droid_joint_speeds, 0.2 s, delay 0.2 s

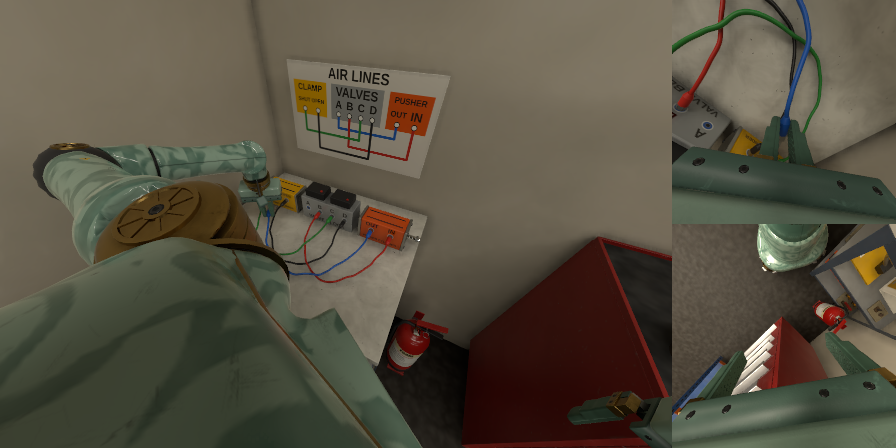R joints 107 36 -110 118 -113 88 -126, 389 -134 177, 0 0 -100, 0 100 0, 110. L joints 102 121 -114 105 99 -82 77, 183 641 96, 5 12 -99, -91 42 0, 13. Torso joints 396. Base. Head 59 45. Camera 89 70 575, 37 61 -70, 85 -52 0

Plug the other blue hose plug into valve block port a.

[0.00, 0.00, 0.00, 0.00, 0.00, 0.00, 0.00, 0.00, 0.09, -0.48, -0.30, -0.27, 0.04, 0.38, -0.92, 1.00, 0.001, 0.000, 0.000, 0.00, 0.00, 0.00]
